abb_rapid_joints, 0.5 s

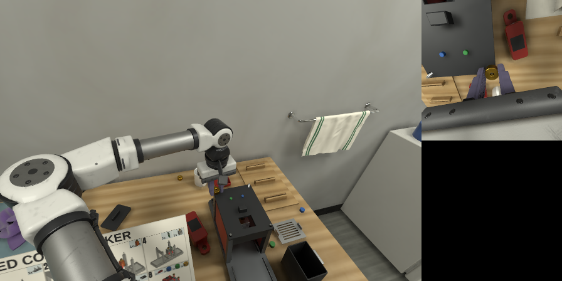R joints -41 104 89 115 77 85 -82, 662 -136 189, 0 0 -100, -15 99 0, 24. Torso joints 670. Base. Camera 256 -20 679, 80 -19 -57, -23 -97 0
MoveAbsJ [-40.5,103.7,89.3,114.8,77.2,84.7,-82.5], vmax, fine, tool0;
g_MoveTo 23.6;
Set_torso [669.5];
Set_base [0.0,0.0,0.0];

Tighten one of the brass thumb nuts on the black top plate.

MoveAbsJ [-40.0,99.2,86.5,114.6,80.1,89.5,-15.2], vmax, fine, tool0;
g_MoveTo 0.0;
Set_base [0.1,0.0,0.0];
